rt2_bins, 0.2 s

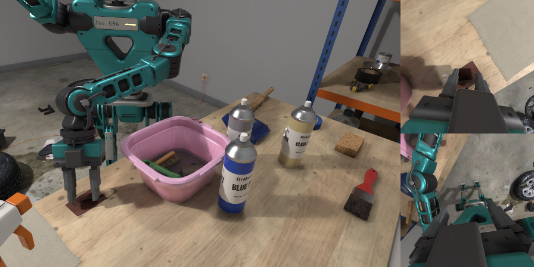R 283 22 403, 0 0 -100, 0 -100 0, 94. L 662 22 29, 37 3 -93, 9 -100 1, 40. Camera 1067 237 463, -84 8 -54, 6 100 6

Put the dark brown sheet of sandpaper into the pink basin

0 128 128 128 128 128 128 0 130 128 122 128 128 128 146
